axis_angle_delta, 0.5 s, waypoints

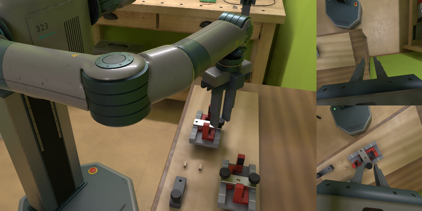R 575 115 88, 0 0 -100, 39 92 0, 34. L 491 501 187, 0 0 -100, -29 96 0, 33. Base. Camera 767 -527 608, -42 69 -59, 85 52 -1

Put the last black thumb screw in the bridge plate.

right position: 0.3 -0.4 4.0; rotation: -0.01 0.00 1.00 10.0
left position: 0.0 0.0 0.0; rotation: 0.56 -0.07 0.83 0.6
base: 0.0 0.0 0.0
